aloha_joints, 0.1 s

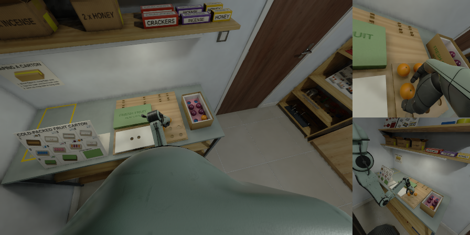R joints -5 6 103 -16 -93 43, 549 12 60, -19 17 -97, 73 -64 -26, 36, tips 19 18 149, 20 94 150, 8 52 90, -13 48 79. Torso joints 703. Base. Head -12 57. Camera 98 -14 890, 53 -11 -84, -20 -98 0
[-0.089, 0.101, 1.805, -0.277, -1.631, 0.754, 0.32, 0.019, 0.018, 0.149, 0.020, 0.094, 0.150, 0.008, 0.052, 0.090, -0.013, 0.048, 0.079, 0.703, 0.000, 0.000, 0.000, -0.203, 1.000]

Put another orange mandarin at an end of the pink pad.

[-0.090, 0.094, 1.798, -0.278, -1.614, 0.759, 0.32, 0.019, 0.018, 0.149, 0.020, 0.094, 0.150, 0.008, 0.052, 0.089, -0.013, 0.048, 0.080, 0.703, 0.000, 0.000, 0.000, -0.205, 0.999]
